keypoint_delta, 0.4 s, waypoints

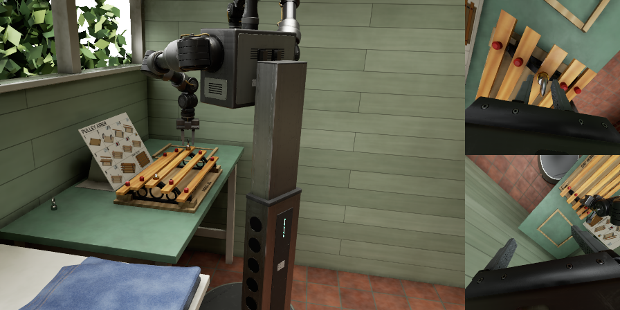R 13 80 1991, 0 100 0, -70 0 -72, 110. L -205 506 1820, 0 100 0, 99 0 12, 36. Base. Camera 642, 1 30 96, 100 -3 0

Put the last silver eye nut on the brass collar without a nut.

R500500500 L488451485 B500500500
